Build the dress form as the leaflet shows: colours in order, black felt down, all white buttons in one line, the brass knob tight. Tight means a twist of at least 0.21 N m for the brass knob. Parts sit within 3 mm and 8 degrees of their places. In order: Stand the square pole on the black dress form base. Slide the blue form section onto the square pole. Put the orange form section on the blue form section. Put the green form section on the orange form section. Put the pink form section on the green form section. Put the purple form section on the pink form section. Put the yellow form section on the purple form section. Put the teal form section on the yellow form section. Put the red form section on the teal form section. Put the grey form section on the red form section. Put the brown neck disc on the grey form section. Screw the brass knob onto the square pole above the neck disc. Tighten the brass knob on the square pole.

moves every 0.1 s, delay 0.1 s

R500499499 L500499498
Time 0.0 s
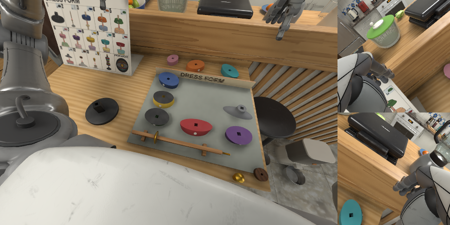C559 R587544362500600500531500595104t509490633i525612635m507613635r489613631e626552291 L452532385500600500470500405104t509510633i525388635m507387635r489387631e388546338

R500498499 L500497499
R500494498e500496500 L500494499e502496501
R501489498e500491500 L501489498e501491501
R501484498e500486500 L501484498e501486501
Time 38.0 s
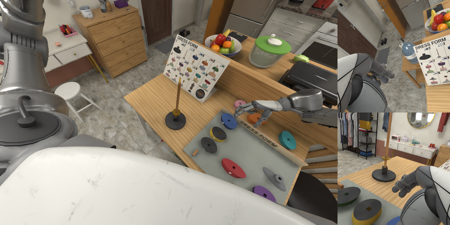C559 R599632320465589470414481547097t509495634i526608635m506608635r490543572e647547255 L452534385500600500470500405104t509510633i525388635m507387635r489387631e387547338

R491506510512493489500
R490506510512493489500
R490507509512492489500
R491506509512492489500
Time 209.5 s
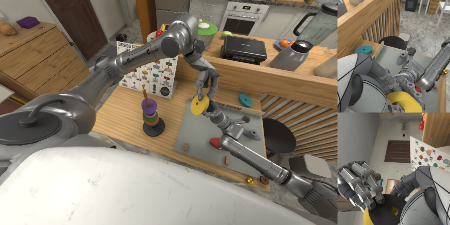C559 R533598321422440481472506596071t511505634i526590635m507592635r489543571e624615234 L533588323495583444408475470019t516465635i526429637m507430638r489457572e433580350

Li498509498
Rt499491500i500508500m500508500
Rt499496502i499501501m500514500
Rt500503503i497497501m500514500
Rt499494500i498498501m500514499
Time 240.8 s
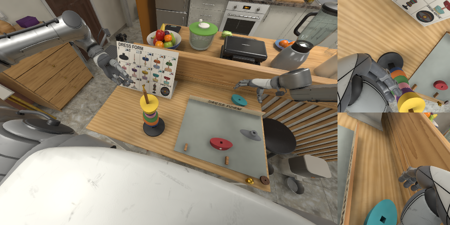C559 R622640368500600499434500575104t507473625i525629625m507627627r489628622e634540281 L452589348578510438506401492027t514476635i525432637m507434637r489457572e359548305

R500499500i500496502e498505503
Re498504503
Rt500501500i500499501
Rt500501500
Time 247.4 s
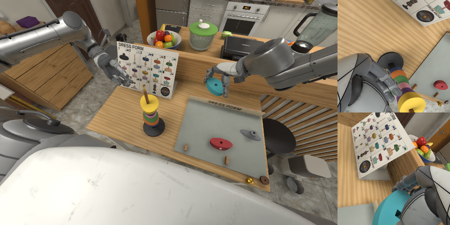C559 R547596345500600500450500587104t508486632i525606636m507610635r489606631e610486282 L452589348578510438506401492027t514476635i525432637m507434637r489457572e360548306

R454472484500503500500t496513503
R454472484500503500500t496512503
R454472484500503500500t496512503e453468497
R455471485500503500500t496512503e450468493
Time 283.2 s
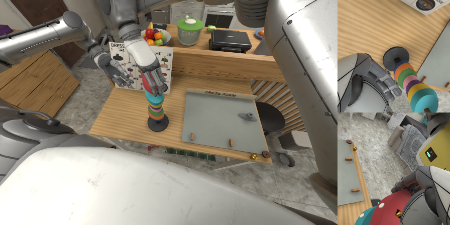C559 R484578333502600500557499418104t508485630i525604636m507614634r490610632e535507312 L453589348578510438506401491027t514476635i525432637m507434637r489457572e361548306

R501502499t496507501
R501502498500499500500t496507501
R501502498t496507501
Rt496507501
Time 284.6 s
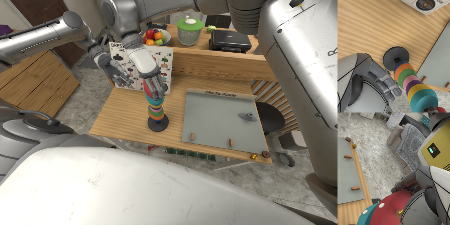C559 R483586333503600500556498417104t508485630i525604636m507614634r490610632e535512313 L453589348578510438506401491027t514476635i525432637m507434637r489457572e361548306

R501512499t496507501e497510502
R501507499t496507501e497507501
R502503498t496507501r501497501
Rt496507501
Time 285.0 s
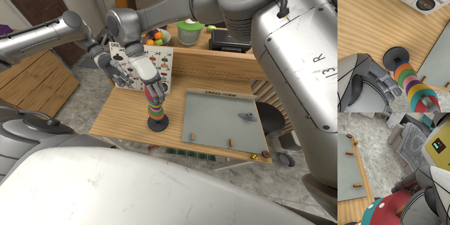C559 R484591333503600500556498417104t508485630i525604636m507614634r489610631e534514314 L453589348578510438506401492027t514476635i525432637m507434637r489457572e361548306

Rt496507501i498494501r501498501
Rt496507501
R501500499t496507501r501499500
Rt498504501i499497501m500493501r500499500
Rt500501500i500499500m500499500r500499500
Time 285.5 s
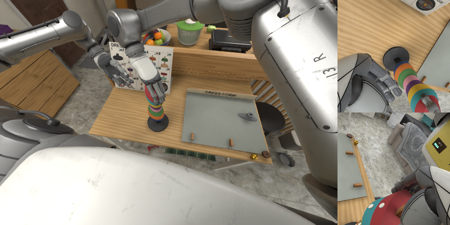C559 R484591334503600500556498417104t508485630i525605636m507614635r489610632e534514314 L453589348578510438506401491027t514476635i525432637m507434637r489457572e361548306

Rt500499500i500501500m500501500r500501500
Rt500499499m500501499
Rt500499499i500501500r500501500
Rt500499499i500501500m500501499r500501500
Rt500496498i500504500m500504497r500505498
Rt499492497i499512495m500508495r500510495
Rt499489496i499518491m500510493r500514491
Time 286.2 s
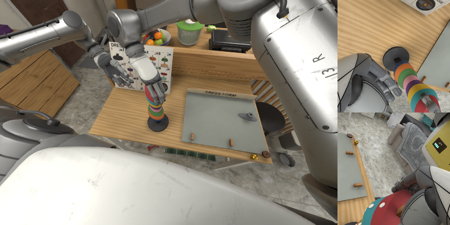C559 R484591334503600500556498417104t508480628i526610636m507618632r489614631e534514314 L453589348578510438506401491027t514476635i525432637m507434637r489457572e361548306

Ri499517490m500509495r500510494
Rr500508495
Rt500499500
Rr500503498
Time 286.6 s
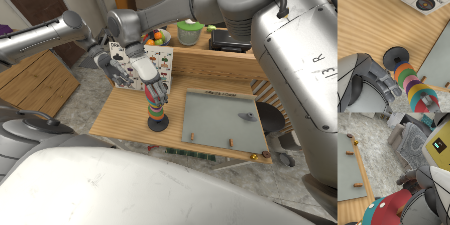C559 R484591334503600500556498417104t507472625i525628625m507628626r489627623e534514314 L453589348578510438506401491027t514476635i525432637m507434637r489457572e361548306

Rt500502501
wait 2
R501490497
R501480497
R501469497
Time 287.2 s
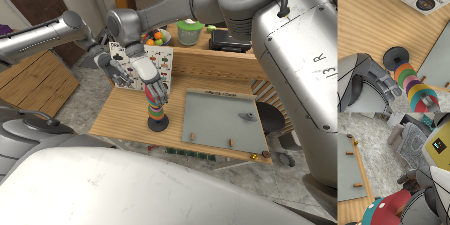C559 R484588333503600500556498417104t507473626i525628625m507629626r489629621e535512313 L453589348578510438506401492027t514476635i525432637m507434637r489457572e361548306

R501463498
R501465499
R500472499
R500480499
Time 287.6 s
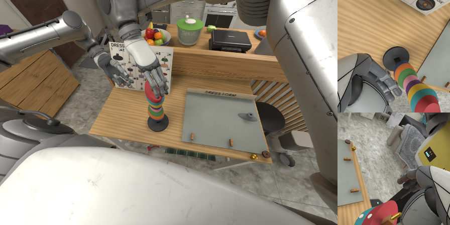C559 R484574333502600500556499417104t507473626i525628625m507629626r489629621e535505311 L453589348578510438506401491027t514476635i525432637m507434637r489457572e361548306

R501486498
R501491497
R501494497
hold
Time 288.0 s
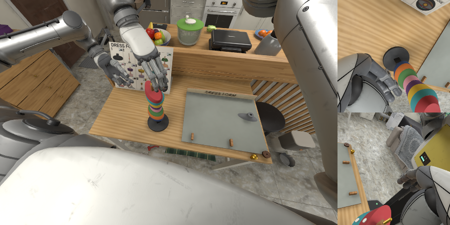C559 R484569333503600500556498417104t507473626i525628625m507629626r489629621e536503310 L453589348578510438506401492027t514476635i525432637m507434637r489457572e361548306

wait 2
Rt500501500i500499500
Rt500504502i500496504m500498501r499491503
Rt501509505i501489508m500493505r498455503
Rt502513507i501486509m500487508r499422477
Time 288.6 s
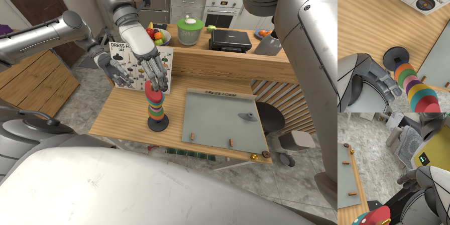C559 R484568333503600500556498417104t507476627i525627627m507628626r488623623e535503310 L453589348578510438506401492027t514476635i525432637m507434637r489457572e361548306

Rt502513505i501488506m500487508r501430452
Rt501508503m500491505r501464453
Rr502491476
Rr501499493
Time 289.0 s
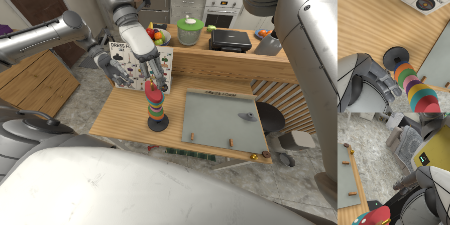C559 R484568333503600500556498417104t509489633i526613635m507614635r488544578e535503310 L453589348578510438506401491027t514476635i525432637m507434637r489457572e361548306

Rr501499494
R507502499500501500500t501504501i500496501m500496500r500500495
R518507500500503500500t501507501i500492501m500493500
R531513501500506500500t502510501i500490501m500490500e527500505
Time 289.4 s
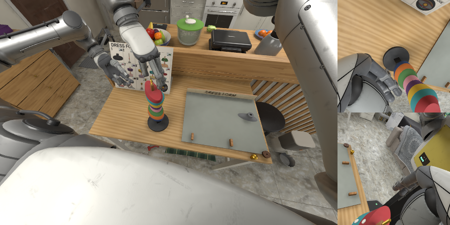C559 R485569333503600500555498417102t509492634i526610636m507611636r489543572e539503311 L453589348578510438506401491027t514476635i525432637m507434637r489457572e361548306

R543517501501508501500t502510500i500490500m500489500
R550519501500509501500t502510500i500491500m500489500
R552521500500510500500t502509500i500491500m500489500
R550521500500510500500t502509500i500491500m500489500
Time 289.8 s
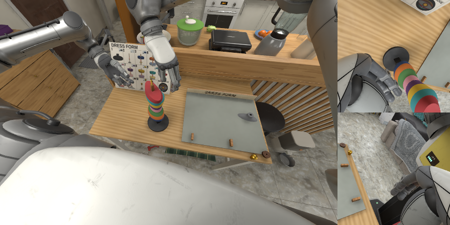C559 R504578334502600500544499410076t511505634i526597636m507597636r489544571e558503313 L453589348578510438506401492027t514476635i525432637m507434637r489457572e360548306

R549520500500509500500t502510500i500491500m500489500
R549520500500509500500t502510500i500491499m500495500e539508498
R548521500500510500500t501503500i500497500m500495500e537508496
R549521500500510500500t500502500i500496500m500496500
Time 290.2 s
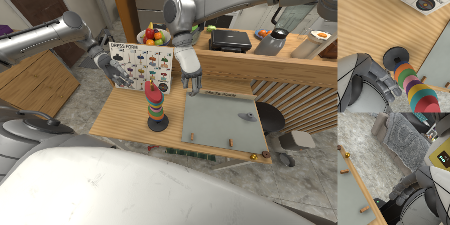C559 R525587335501600500531500405053t513517634i526585636m507586636r489544571e577506311 L453589348578510438506401491027t514476635i525432637m507434637r489457572e360548305

R551521499499510500500i500499500m500499500
R551520500500509500500t500506499i500496499m500498499r500500499
R551521501500509499500t500502500i500499500m500499500r500499500
R551522502500509499500t500502500i500498500m500498500r500499500
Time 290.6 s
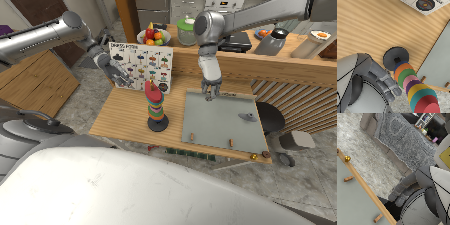C559 R546596335501600500517500401047t513519634i526582635m507583635r489543571e594511307 L453589348578510438506401491027t514476635i525432637m507434637r489457572e360548305

R551521503500509500500t500499500i500500501m500500501r500500501e529513490
R551520502500510500500i499500500m500501500
R550521500501510500500i500501500m500501500
R549522499501509500500
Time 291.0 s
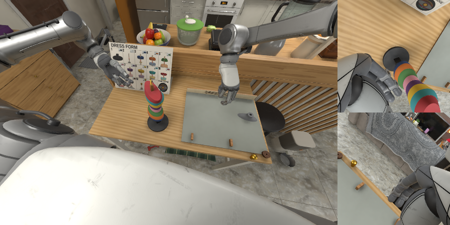C559 R568606337501600499502499400047t513519634i525582636m507583636r489543572e608517302 L453589348578510438506401491027t514476635i525432637m507434637r489457572e360548305

R549522499500509499500
R550522500500509499500
R550522500501510500500
R549522500501510500500e516518491
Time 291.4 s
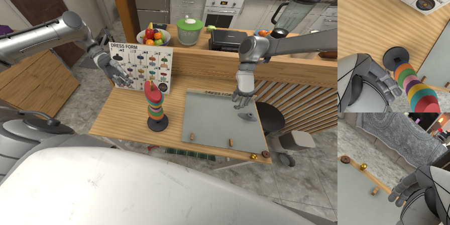C559 R589616337501600499488499401048t513519634i526583636m507583636r489543572e618524296 L452589348578510438506401491027t514476635i525432637m507434637r489457572e360548305

R548521501501509500500
R549521501501509499500
R549521501501509499500
R545519500501508500500
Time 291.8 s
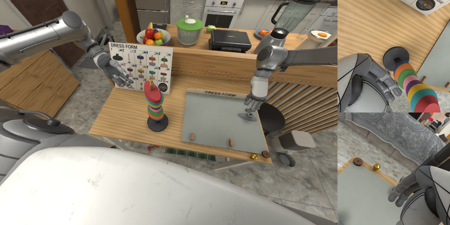C559 R611626338501600499474500403048t513519634i526583636m507583636r489543572e624533293 L452589348578510438506401491027t514476635i525432637m507434637r489457572e360548305

R537516500501507500500
R527512500501506499500
R519508500500504499500
R512504499
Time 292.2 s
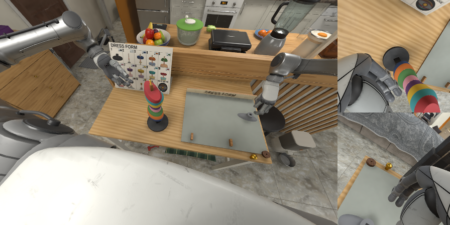C559 R625632338500600500464500407048t513519634i526583636m507583636r489543572e625541291 L452589348578510438506401491027t514476635i525432637m507434637r489457572e359548305

R507501499501501499500
R504500499
hold
hold
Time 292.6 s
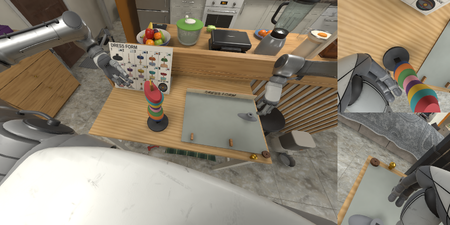C559 R628633339501600500463500407048t513519634i526583636m507583636r489543572e626542291 L452589348578510438506401491027t514476635i525432637m507434637r489457572e359548305

hold
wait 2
R499499499
hold
hold
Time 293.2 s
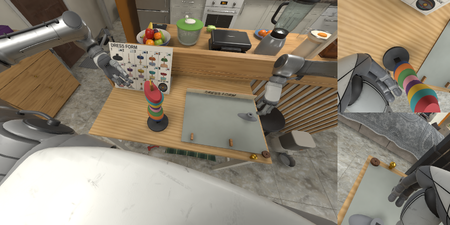C559 R628633339501600500463500407048t513519634i526583636m507583636r489543572e626542291 L452589348578510438506401491027t514476635i525432637m507434637r489457572e360548305

hold
R499510499500500501500
R497522500
R498528500500499501500
R499528500
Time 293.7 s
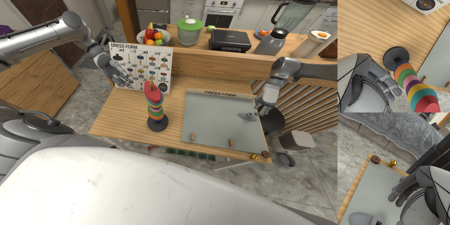C559 R627640339500600500463500407048t513519634i526583636m507583636r489543572e624548293 L452589348578510438506401491027t514476635i525432637m507434637r489457572e360548306

R500525499500500500500
R500520499
R501514499
R500510499
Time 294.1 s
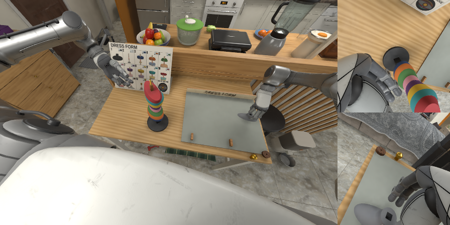C559 R627650339499600499463499407048t513519634i526583636m507583636r489543572e621557294 L452589348578510438506401491027t514476635i525432637m507434637r489457572e359548305

R500506498
R500503498
hold
hold
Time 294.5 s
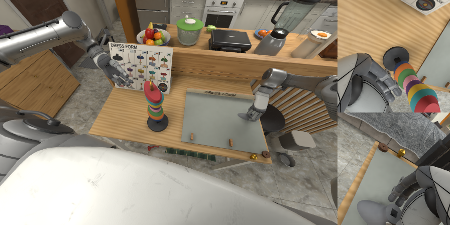C559 R627653339500600499463499407048t513519634i526583636m507583636r489543572e621558295 L452589348578510438506401491027t514476635i525432637m507434637r489457572e360548305

hold
Rt502514501i500492501m500492501
Rt502515501i500493501
Rt502513500i500492500m500492500
Rt501507499i499490499m500490499
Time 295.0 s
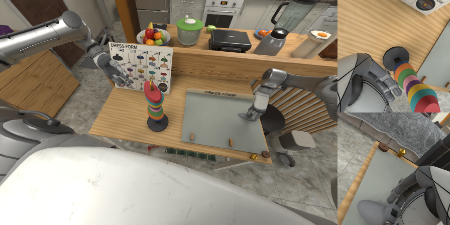C559 R627653339500600499463499407031t515530635i526576637m507577637r489543572e621558295 L452589348578510438506401491027t514476635i525432637m507434637r489457572e360548305

Rt502509499i499490499
Rt503514497i499490499
Rt503517496i499488497
Rt503518496
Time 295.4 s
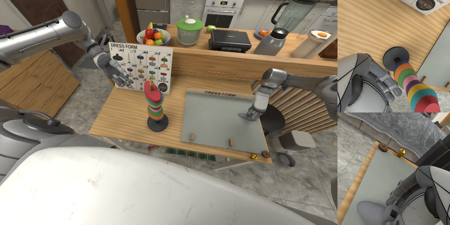C559 R627652340500600499463499407028t515529636i526572637m507574637r489543572e621558295 L452589348578510438506401491027t514476635i525432637m507434637r489457572e360548306

Rt504520495
Rt504522495
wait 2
R500496499
R500492499
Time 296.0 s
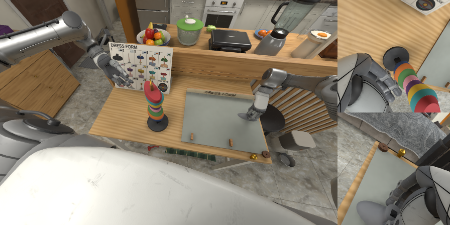C559 R627652340500600499463499407028t515530636i526572637m507575638r489543572e621558295 L452589348578510438506401491027t514476635i525432637m507434637r489457572e360548305

R500488498
R500486498e499489503
R500486498e499490503
R500489498
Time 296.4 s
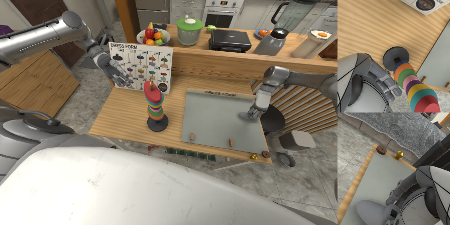C559 R627647340500600500463500407028t515530636i526572637m507575638r489543572e622552295 L452589348578510438506401491027t514476635i525432637m507434637r489457572e359548305

R500494498
hold
hold
hold
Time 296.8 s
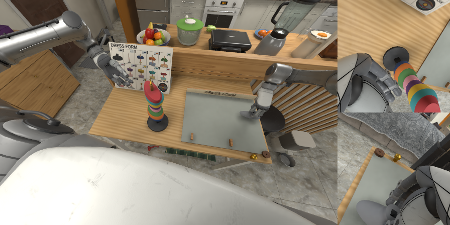C559 R627645340500600499463499407028t515530636i526572637m507575638r489543572e622551294 L452589348578510438506401491027t514476635i525432637m507434637r489457572e359548305

R500487498
R497474498
R489463498500502500500
R478458497500504500500
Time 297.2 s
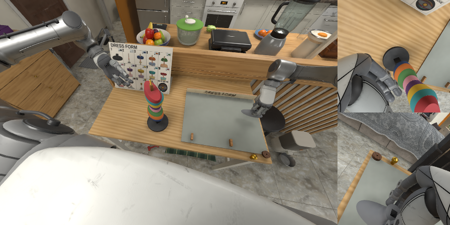C559 R625636339500600500462500407028t515530636i526572637m507575638r489543572e624543292 L452589348578510438506401492027t514476635i525432637m507434637r489457572e359548305

R468460497500506500500
R462466496500507501500
R458471496500508501500
R456474496499509501500
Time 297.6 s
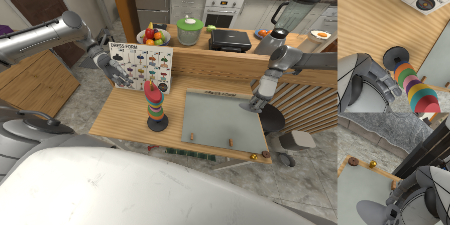C559 R609621338501600500454501411027t515530636i526572637m507575638r489543572e626530289 L452589348578510438506401492027t514476635i525432637m507434637r489457572e360548306

R456474497499509501500e494482502
R455473498500508502500e493481502
R454472497500508502500
R455472495500509501500
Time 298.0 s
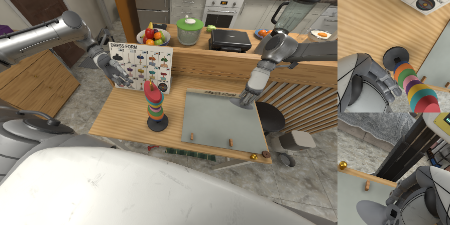C559 R590610338500600500443500418027t515530636i526572637m507575638r489543572e624521289 L452589348578510438506401492027t514476635i525432637m507434637r489457572e360548305

R455472496500509501500
R455471497500508501500
R454472498500508501500
R454473497500508502500
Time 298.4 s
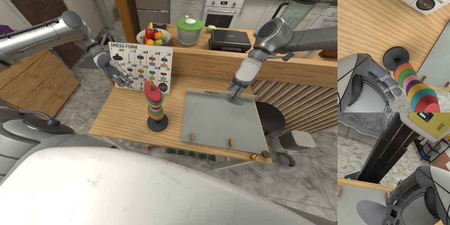C559 R570598337501600500433501425027t515530636i526572637m507575638r489543572e621514290 L452589348578510438506401492027t514476635i525432637m507434637r489457572e360548306

R455472497500509502500e487483505
R456472497500509501500
R455472496500508501500
R455473495501508501500
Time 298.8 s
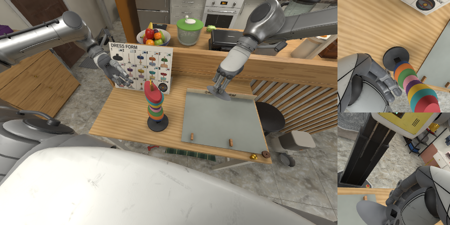C559 R551586336500600500425500434027t515530636i526572637m507575638r489543572e615506292 L452589348578510438506401492027t514476635i525432637m507434637r489457572e360548306

R456473494501509501500
R457473494500509501500
R456473494500508502500
R455473494500508502500
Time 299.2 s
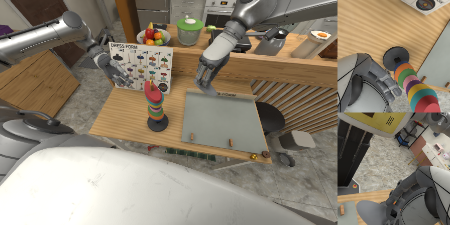C559 R532575334500600501417500444027t515530636i526572637m507575638r489543572e608498293 L453589348578510438506401492027t514476635i525432637m507434637r489457572e360548306

R455472495501508501500e475481505
R455473496501508501500e473481505
R454476497500508501500
R453480498500506501500
